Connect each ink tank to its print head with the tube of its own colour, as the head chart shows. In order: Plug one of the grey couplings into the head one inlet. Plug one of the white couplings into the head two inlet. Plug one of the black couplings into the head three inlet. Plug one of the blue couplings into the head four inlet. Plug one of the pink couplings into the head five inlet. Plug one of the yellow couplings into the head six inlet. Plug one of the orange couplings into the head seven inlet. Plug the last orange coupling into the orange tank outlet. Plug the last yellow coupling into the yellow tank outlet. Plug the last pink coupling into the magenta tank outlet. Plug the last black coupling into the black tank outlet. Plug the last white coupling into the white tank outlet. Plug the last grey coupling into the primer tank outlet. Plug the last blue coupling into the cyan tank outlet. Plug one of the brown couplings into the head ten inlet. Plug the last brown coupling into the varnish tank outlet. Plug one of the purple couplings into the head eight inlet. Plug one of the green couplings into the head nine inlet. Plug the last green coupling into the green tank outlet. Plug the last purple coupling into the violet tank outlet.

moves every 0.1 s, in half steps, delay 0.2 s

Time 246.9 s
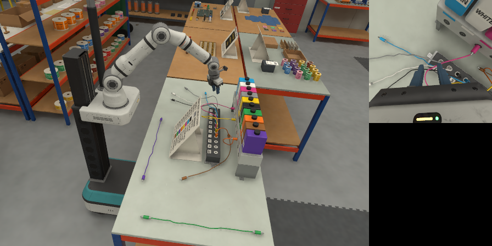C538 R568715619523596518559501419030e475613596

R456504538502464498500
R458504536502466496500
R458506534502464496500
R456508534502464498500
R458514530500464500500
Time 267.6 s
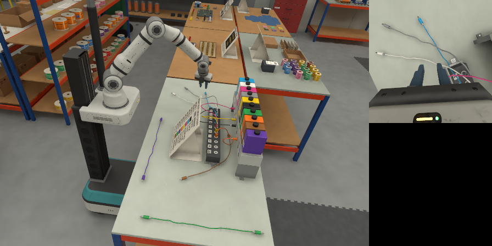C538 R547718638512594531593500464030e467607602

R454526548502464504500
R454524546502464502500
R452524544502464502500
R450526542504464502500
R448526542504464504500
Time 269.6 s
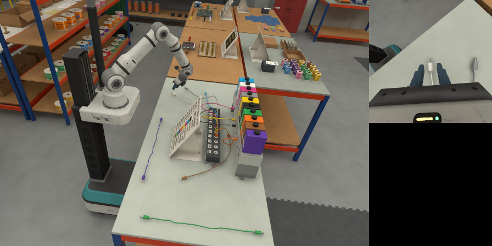C538 R497750678463587533566500575030e473624629

R500504498500500500500
hold
hold
R498504500
R498510502
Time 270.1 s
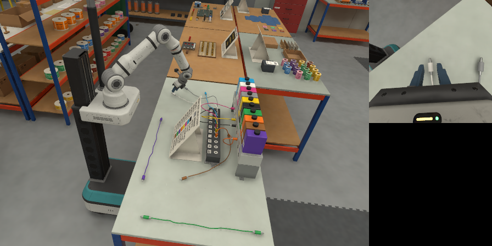C538 R497753677463587533566499575030e474626629

R496518502
R496524502
R496528500
R498528500
R500522500
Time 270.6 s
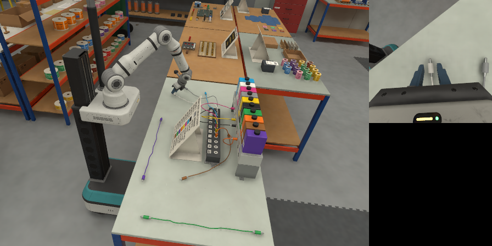C538 R496758678463587533566500575030e475629631

R500514500
R500506500
hold
hold
R500500500500498500470
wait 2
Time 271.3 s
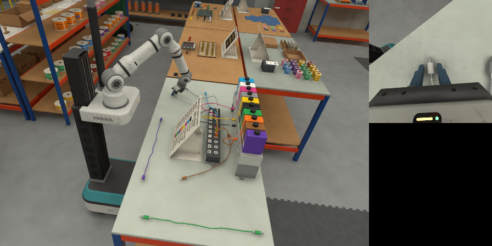C538 R496761678463587533566500575030e477631632

hold
hold
hold
hold
hold
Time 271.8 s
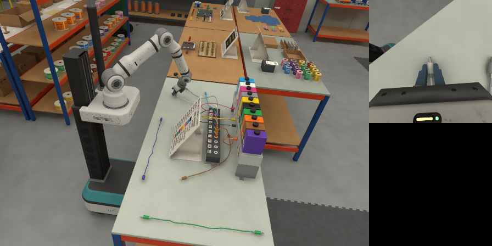C538 R496761678463587533566500576014e477631632

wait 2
R504490498498502498500
R506478496498504498500
R512460490496508496500
R518446486494514496500
R526446484494520496500
R534454482494524496500
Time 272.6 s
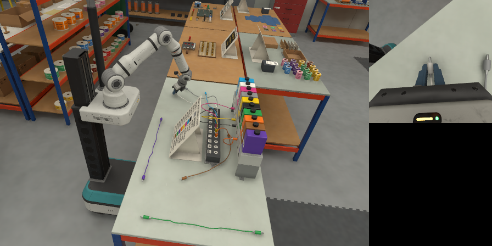C538 R499755676466588533569500572014e474625628

R544468480492530496500
R548478480492534498500
R548482480494534498500
R548482478496534498500
R546480478496534498500
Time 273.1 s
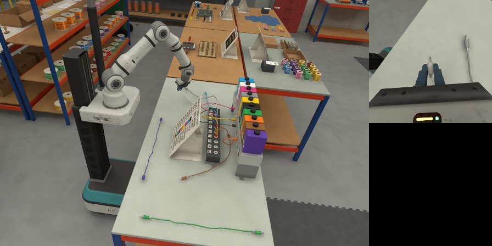C538 R509745671477591534586502551014e472619622

R548480478496534498500
R548480478496534496500
R546480476496534498500
R546478474498536498500
R546478474498536498500
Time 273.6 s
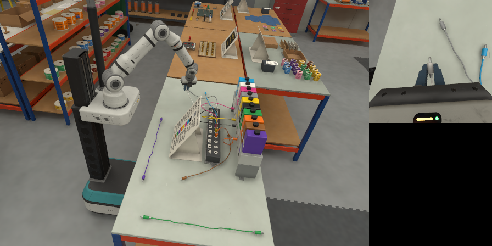C538 R522740665491593536598501521014e472616616

R546476472498536498500
R544476472500534498500
R542476470500534498500
R542478470500536500500
R542480472500534502500
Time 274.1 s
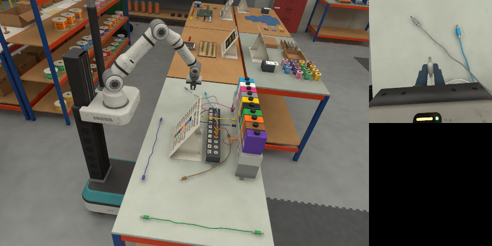C538 R534734657504593536599500488014e471613611

R540482474498534502500
R538484476498534504500
R536484478496534508500
R538486476496534508500
R540486474494534508500
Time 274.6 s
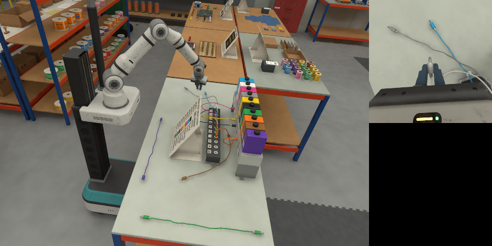C538 R545729649513594532590503457014e472612608

R538486472494534506500
R536486472494534506500
R534486472496534504500
R536486472496534502500
R536486470494536502500
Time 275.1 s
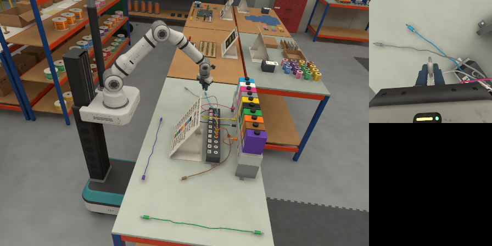C538 R555725642515596523571506430013e474614606

R536484470494536502500
R534482468494534500500
R534482466496536500500
R536482466496536498500
R538484466496534498500
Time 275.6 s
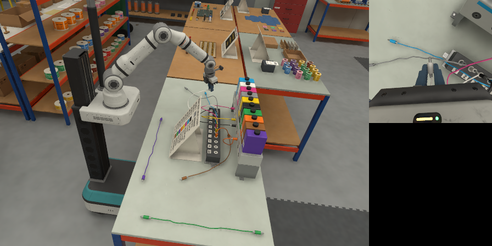C538 R565721633520597513545503411013e476616604

R540488466496534498500
R548494464496534498500
R556500460498534498500
R562508456498534496500
R560516454498532494500
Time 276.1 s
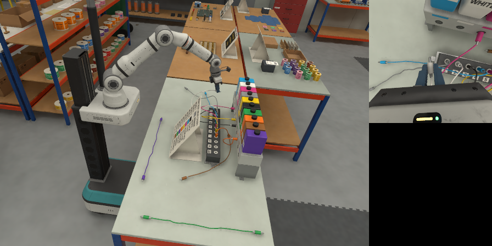C538 R576718623523597503513500401013e481621603

R552520456498528490500
R542528458498522482500
R532534466496514474500
R518536478496506472500
R510532490498500474500
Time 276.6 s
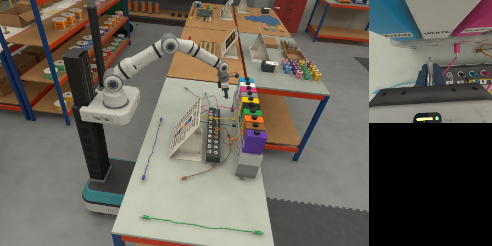C538 R590724611533594494487498401013e487629600

R504522498500496480500
R502514500502496488500
R500506502502498494500
R500502500
hold
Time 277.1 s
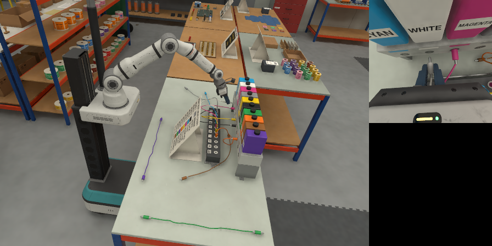C538 R592731609549587494487500401013e487628600

hold
hold
hold
hold
R502500500
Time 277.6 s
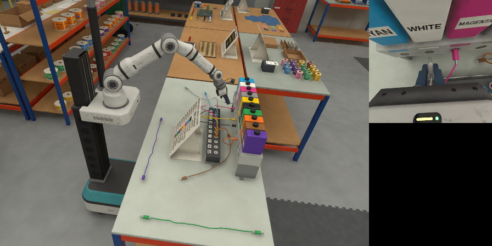C538 R592731609549587494488500401013e487628600

R506500498
R510500498
R510502498
R508502498
R506498500
R506498500
